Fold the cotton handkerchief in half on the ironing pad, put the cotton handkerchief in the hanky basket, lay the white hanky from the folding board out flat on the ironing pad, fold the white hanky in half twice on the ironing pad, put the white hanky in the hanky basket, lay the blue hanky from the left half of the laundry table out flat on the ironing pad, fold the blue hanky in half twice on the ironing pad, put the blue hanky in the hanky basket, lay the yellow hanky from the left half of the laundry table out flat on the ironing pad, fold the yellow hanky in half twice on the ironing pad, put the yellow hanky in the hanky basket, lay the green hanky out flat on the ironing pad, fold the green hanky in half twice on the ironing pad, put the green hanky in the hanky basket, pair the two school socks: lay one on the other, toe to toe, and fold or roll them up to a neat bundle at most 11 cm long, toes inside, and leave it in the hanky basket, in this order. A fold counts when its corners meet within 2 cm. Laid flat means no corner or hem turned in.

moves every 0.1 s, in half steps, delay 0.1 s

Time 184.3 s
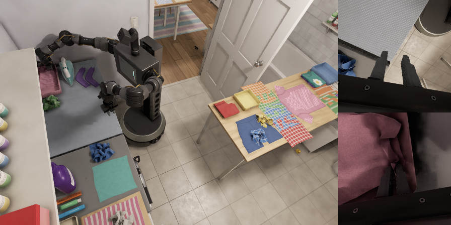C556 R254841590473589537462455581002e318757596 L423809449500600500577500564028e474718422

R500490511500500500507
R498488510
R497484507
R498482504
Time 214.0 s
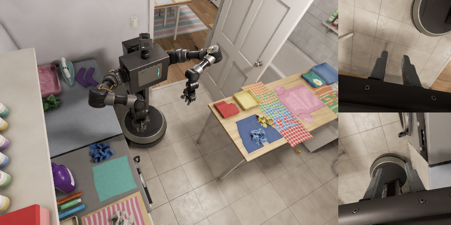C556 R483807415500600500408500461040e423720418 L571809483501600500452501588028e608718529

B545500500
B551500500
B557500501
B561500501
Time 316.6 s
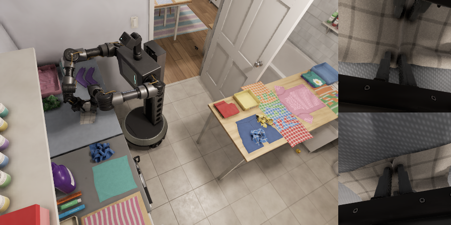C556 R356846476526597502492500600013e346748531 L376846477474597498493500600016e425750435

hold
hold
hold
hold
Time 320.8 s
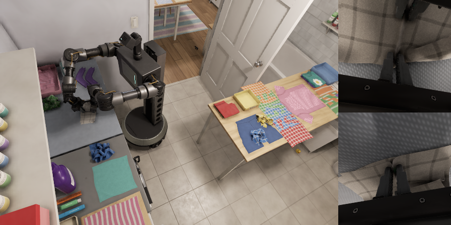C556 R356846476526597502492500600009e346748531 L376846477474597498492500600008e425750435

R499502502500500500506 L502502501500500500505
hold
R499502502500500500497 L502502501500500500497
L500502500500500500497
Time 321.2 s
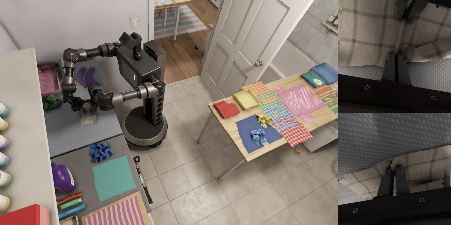C556 R356846476526597502492500600007e346748531 L376846477474596498492500600007e425750435

hold
hold
R497502500
hold
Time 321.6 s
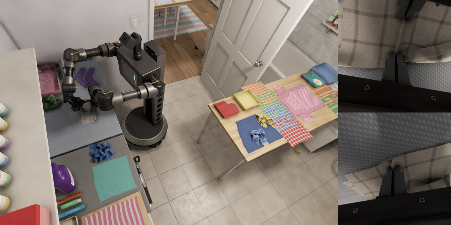C556 R356846476526597502492500600002e346748531 L376846478474596498493500600002e425750435

L501502498501500498497
hold
hold
L501502498500500500504
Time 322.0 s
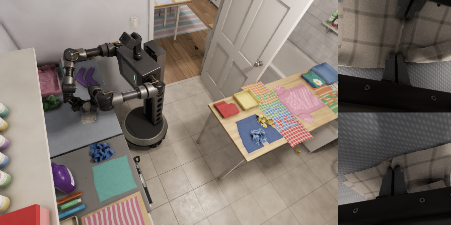C556 R356846476526597502492500600002e346748531 L376846477474597498493500600002e425750434

hold
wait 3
R499502502 L503502500
R502502501 L506502500
R504502501 L508502499
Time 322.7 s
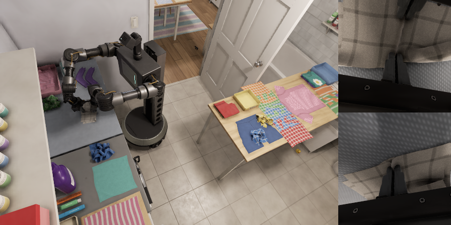C556 R356846476526597502492500600002e346748531 L376846478474596498493500600002e425751434

R507502501 L510502501
R507502501 L511502499
R507502501 L511502499
R507502501 L510502501
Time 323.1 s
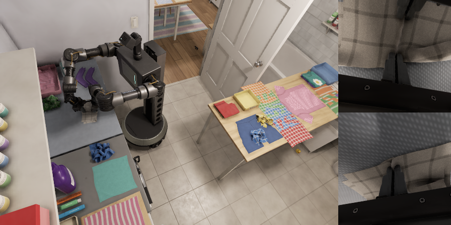C556 R358846476526597502492500600002e346748531 L378846478474596498493500600002e426750433

R506502502 L510502501
R504502501 L508502499
hold
R502498501
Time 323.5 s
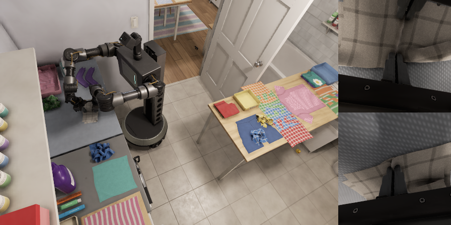C556 R359846476526597502492500600002e345748531 L379846478474596498493500600002e426750433

R500496500500500500538
R500494500
R497494500
R490492499
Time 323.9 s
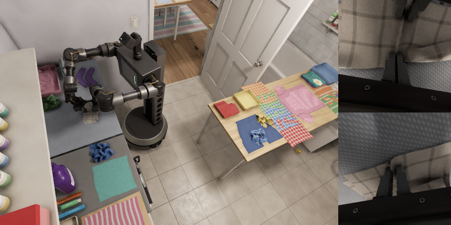C556 R360845476526597502492500600016e345747531 L379846478474596498493500600002e426750433

R481492497
R476494498
R477498499
R486498498
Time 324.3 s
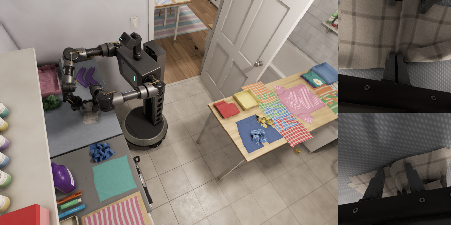C556 R356844476526597502492500600040e346747532 L379846478474597498493500600002e426750433

R496500499
R500500500
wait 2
L501502498499500504500
L501500498498500512500
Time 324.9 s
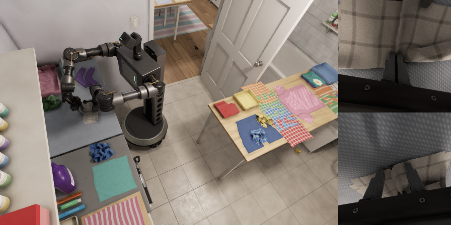C556 R354844476526597502492500600040e346747531 L379846478474597498493500600002e426750433

L500498500497500519500
L500496500498500524500
L500494500499500526500
L500494500498500527500
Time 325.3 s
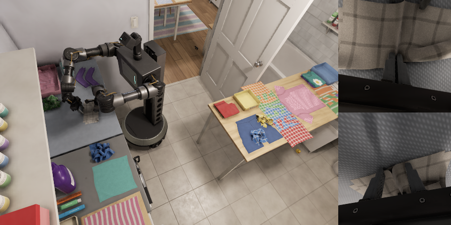C556 R354844476526597502492500600040e346747531 L379846478463593497493500600002e427751431

L500494500497500526500e505506491
L500494500497500526500
L500492500498500524500
L502494501499500523500
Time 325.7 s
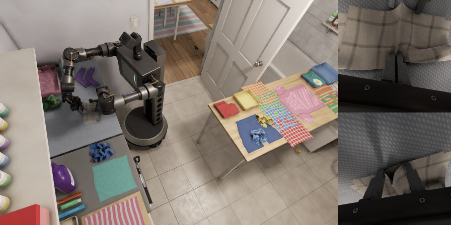C556 R354844476526597502492500600040e346746531 L379844478446584496493500600002e428753429

L501496498500500516500
L501498498499500510500
L500498500
hold
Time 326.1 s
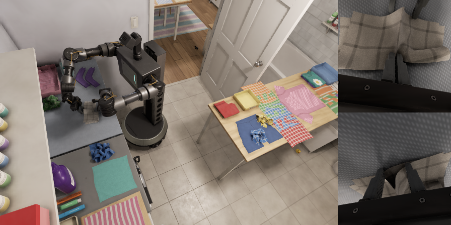C556 R354844476526597502492500600040e346747531 L379843477436577495493500600002e429755427

hold
hold
hold
R500500497499496504500
R500502494499492510496
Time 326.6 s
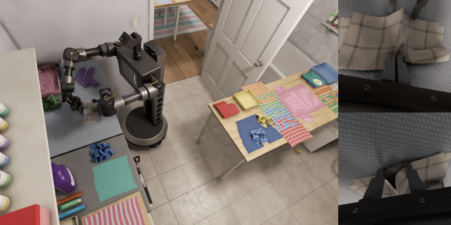C556 R354844476526597502492500600040e346746531 L379843478436577495493500600002e429755427

R499504492498488514500
R499504489496484517500
R497502487495482519500e510498488
R497502487496480520494e512500486
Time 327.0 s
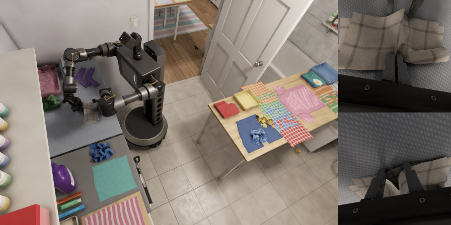C556 R354844474517599502484501599036e348745529 L379843478436577495493500600002e429755427

R499504489496480520500e514498483
R502504488496482517500e516490484
R508504494497488513500
R514504502499494507500
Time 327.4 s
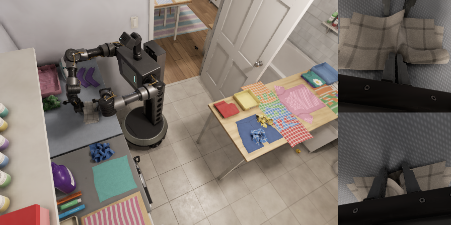C556 R354845471502600500469500595030e351744525 L379843478436577495493500600002e429755427

R516504506
R512506505
R507508504
R503508500
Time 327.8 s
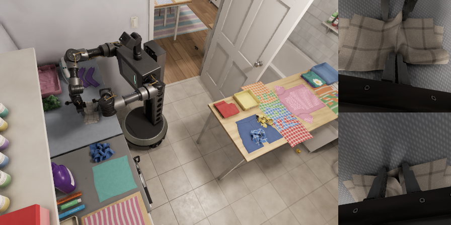C556 R357846472500600500468500595030e351744525 L379843478436577495493500600002e429755427

R500504500
hold
R500504500500500500495
hold
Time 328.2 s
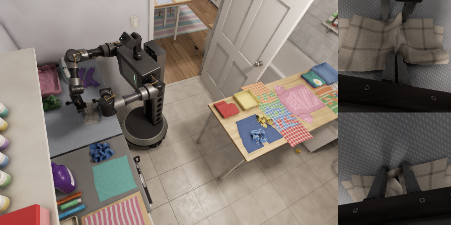C556 R357847472500600500468500595030e351744525 L379843478436577495493500600002e429755427

R500504500500500500495
R500504500498500499495
hold
R500504500500500500495
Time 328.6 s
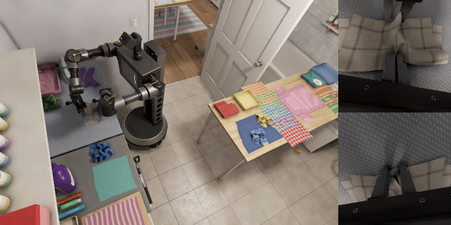C556 R357847472500600500468500595021e351744525 L379843478436577495493500600002e429755427

hold
R501504498500500500497
hold
hold
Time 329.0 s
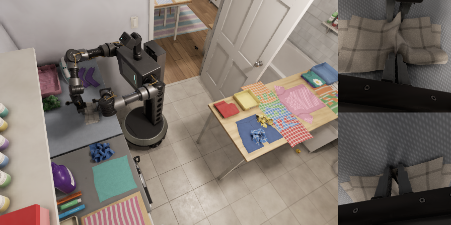C556 R357847472500600501468499595013e352744525 L379843478436577495493500600002e429755427

R500504500497500500496
hold
R500504500500500500497
hold
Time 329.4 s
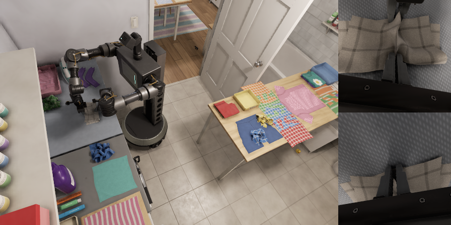C556 R357847472500600500468500595002e351744525 L379843478436577495493500600002e429755427

R501504498500500500497
hold
hold
R500504500500500500504
hold
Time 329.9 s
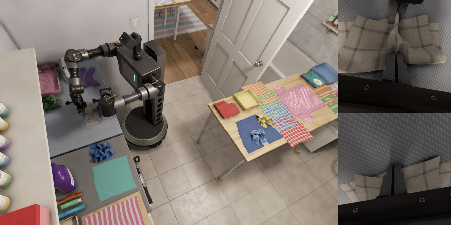C556 R357847472499600500468500595002e351744525 L379843478436577495493500600002e429755427

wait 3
R500500500
R500496500498500499516
R498494499
R500494500
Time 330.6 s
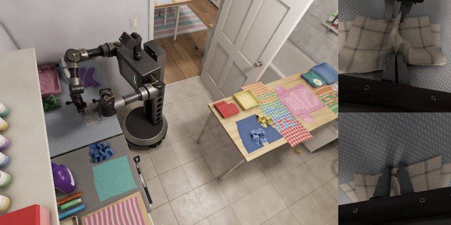C556 R357846472500600500468500595018e351744525 L379843478436577495493500600002e429755427

hold
hold
hold
R500498500
L500502500501500496500
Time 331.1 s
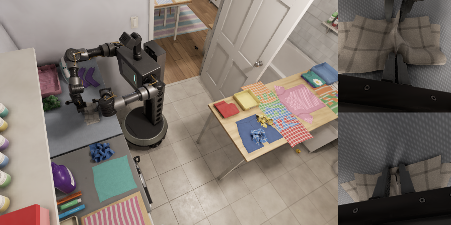C556 R357845472500600500468500595018e351743526 L379843478436577495493500600002e429755427

R500498500 L500502500501500490500
L500504500501500483500
L500504500501500480500e494478513
L500506500501500477500
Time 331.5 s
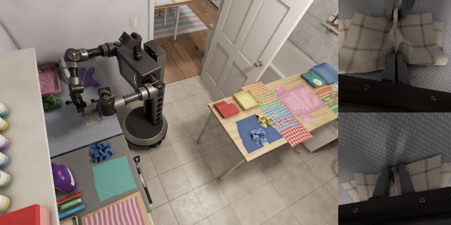C556 R357845472500600500468500595018e351743526 L379844478443582496493500600002e429754428

L500504500502500476500
L500504500502500476500
L502504501502500478500
L502506501502500478500
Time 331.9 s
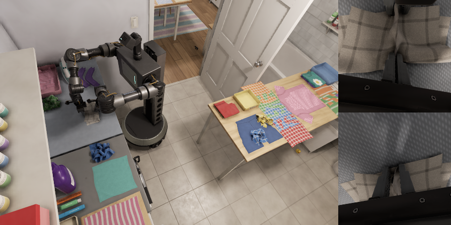C556 R357845472500600500468500595018e351743526 L379845478459591497493500600002e428750431

L500504500501500477500
L500504500502500478500
L500502500503500481500
L500502500502500486500
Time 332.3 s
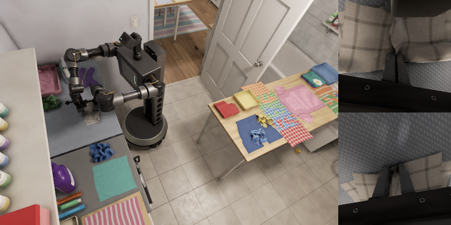C556 R357845472500600499468500595018e351743526 L379846478473596498493500600002e426750433

L500500500501500490500
hold
hold
hold
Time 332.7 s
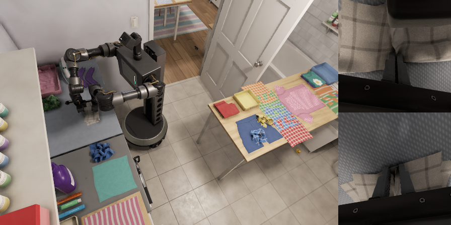C556 R357845472500600499468500595018e351743526 L379846478477597498493500600002e425750434

R493486499
R484470497
R475452495500502500500
R473444498500504500505
R474448512495514496500
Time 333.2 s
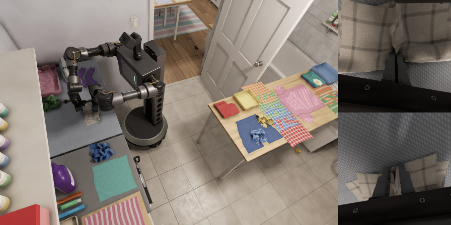C556 R353838471500600499468501595018e351738528 L379846478477597498493500600002e425750434

R478460529491524492505
R482474540488530490500
R487482544486534491506e454492579
R491488542486534491500e457496579
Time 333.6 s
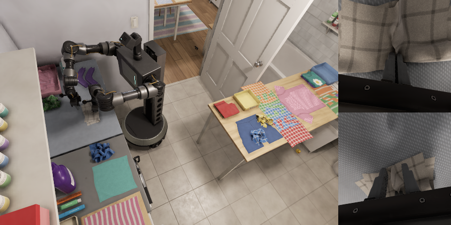C556 R349831476504600494482507598028e345736538 L379846478477597499493500600002e425750434

R494488542485534490505e460502582
R495488540486534488500
R497490541486534488503
R509494536486534486500
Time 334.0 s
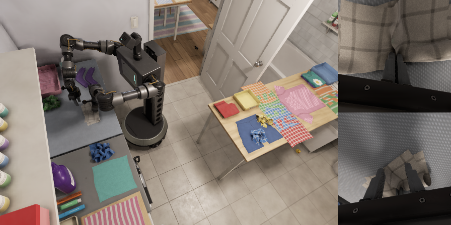C556 R348829485507598482508517598039e337736554 L379846478477597499493500600002e425750434

R520500532486534486500
R529502527487532484500
R535504524487530484505
R536504522486530483500
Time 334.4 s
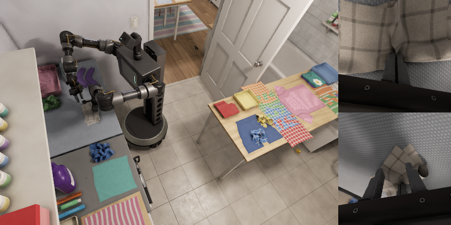C556 R352828492512594469536525590047e331741572 L379846478477597498493500600002e425750434

R538506524486532483500
R538506524486530483500
R538506524486530483500
R538506524486530483500e494526547
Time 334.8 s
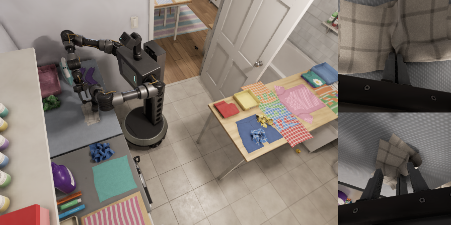C556 R360830497514589456558529577047e329748583 L379846478477597498493500600002e425750434

R537508521486530483507
R535516514486530483500
R530524504487530484500
R525534492488526487500 L500502500
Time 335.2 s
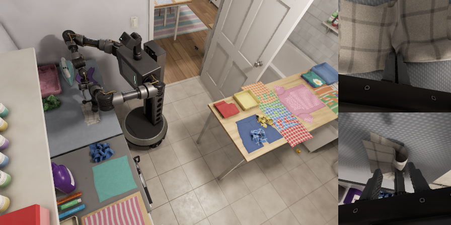C556 R366831501513583446574528561054e328753589 L379846478477597498493500600002e425750434

R518540481491520489500
R510536479
R504526483
R503512490
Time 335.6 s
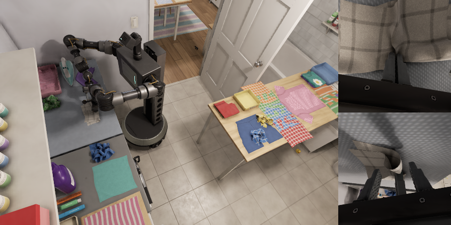C556 R370839498511578439584526548054e327762588 L379846478477597498493500600002e425750434

hold
hold
hold
R498500499500500500495
hold
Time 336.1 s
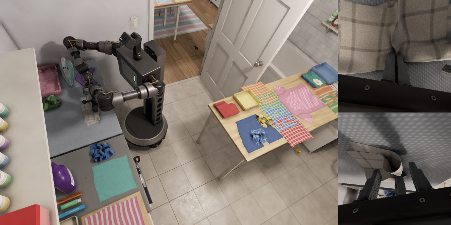C556 R371840496511578439584526548054e327764586 L379846478477597498493500600002e425750434

R498500499500500500495
R500500500500500500495
hold
R500500500500500500495
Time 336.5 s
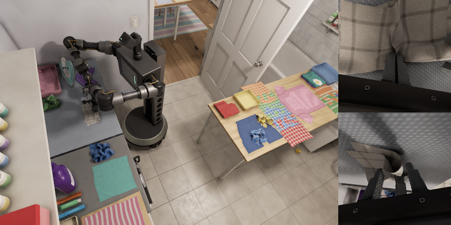C556 R370840496511578439584526548044e327764586 L379846478477597498493500600002e425750434

hold
R500500500500500500495
hold
R500500500500500500495
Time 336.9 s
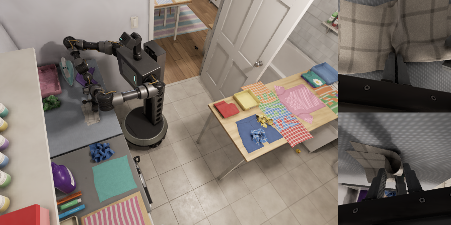C556 R370840496511578439584526548034e327764586 L379846478477597498493500600002e425750434

hold
R500500500500500500495
hold
R501500498500500500495
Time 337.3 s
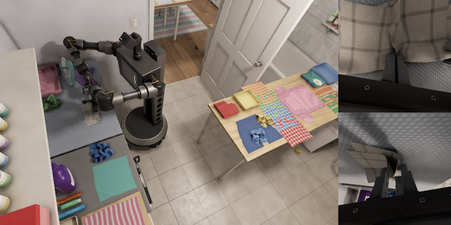C556 R370840496511578439584526548024e327764586 L379846478477597498493500600002e425750434

hold
R500500500500500500497
hold
R500500500500500500495
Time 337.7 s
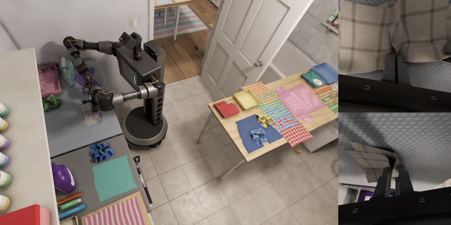C556 R370840496511578439584526548016e327764586 L379846478477597498493500600002e425750434

hold
R500500500500500500497
hold
R500500500500500500497
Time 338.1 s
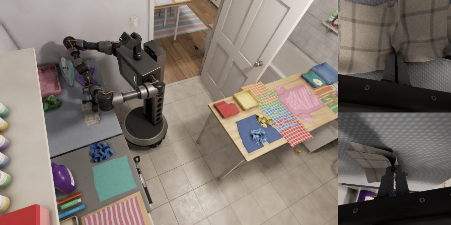C556 R370840496511578439584526548006e327764586 L379846478477597498493500600002e425750434

hold
hold
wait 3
L500500500500500500515
L500500500500500500512
